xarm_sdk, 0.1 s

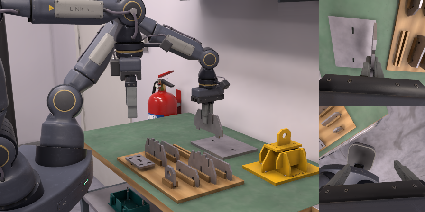R 383 -100 307, 0 0 -100, 34 -94 0, 110. L 488 446 119, 0 0 -100, -72 -70 0, 6. Base. Camera 704 -1080 575, -24 94 -25, 97 24 -2
right.set_servo_cartesian([383.0, -100.0, 307.4, 180.0, 0.0, 19.9])
right.set_gripper_position(850)
left.set_servo_cartesian([487.8, 445.8, 119.5, 180.0, 0.3, -45.9])
left.set_gripper_position(45)
base.move(0.0, 0.0, 0.0)

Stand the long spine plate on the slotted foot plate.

left.set_servo_cartesian([506.8, 464.1, 121.3, 180.2, 0.2, -45.9])
left.set_gripper_position(0)
